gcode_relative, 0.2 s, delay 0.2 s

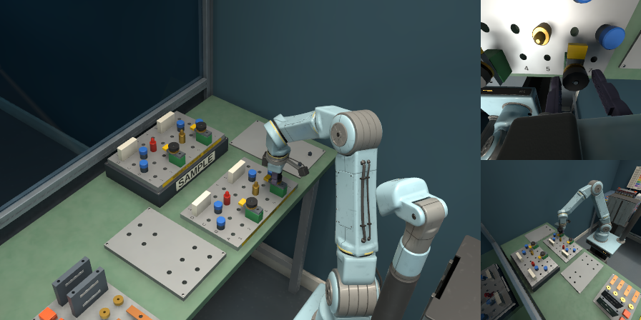R 445 -241 946, 0 -1 -100, 26 -97 0, 43. Base. Camera -135 823 2070, 42 -63 -66, -81 -58 4

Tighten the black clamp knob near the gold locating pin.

G91 G1 X-5.4 Y-6.0 Z-0.2 A-0.1 B0.0 C22.8 S42.8
